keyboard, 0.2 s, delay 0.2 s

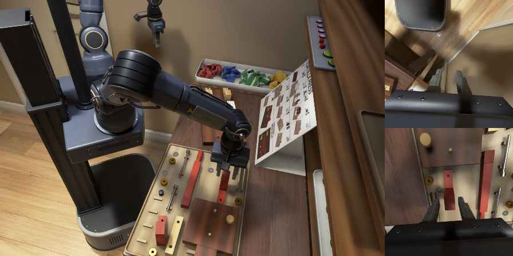R 138 735 539, 0 100 0, -97 0 24, 41. L -158 664 1284, 0 100 -1, -39 1 92, 30. Base. Camera 1601, 2 70 71, 100 -3 0

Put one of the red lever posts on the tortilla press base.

R> f13
